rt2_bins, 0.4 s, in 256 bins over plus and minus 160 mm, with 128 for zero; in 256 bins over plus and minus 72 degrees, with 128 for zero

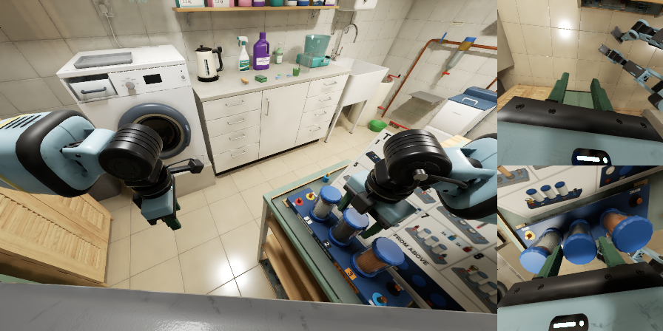R 360 -250 1008, 0 0 -100, -91 -42 0, 67. L 343 197 1015, 0 0 -100, -93 -37 0, 42. Base. Head 3 45. Camera 149 4 1396, 71 4 -71, 5 -100 0

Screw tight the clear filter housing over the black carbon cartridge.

0 128 128 128 128 128 210 100 128 128 128 128 128 128 158 128 128 128 128 128
